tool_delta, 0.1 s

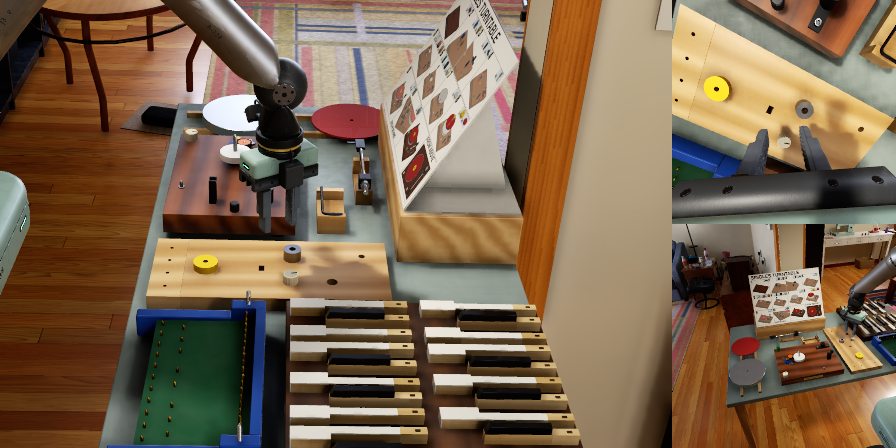R -51 802 1350, 0 100 0, 83 0 56, 36. Base. Camera 1673, 2 51 86, 100 -5 0

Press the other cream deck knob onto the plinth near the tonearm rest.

R463494525500500506500 B500500500
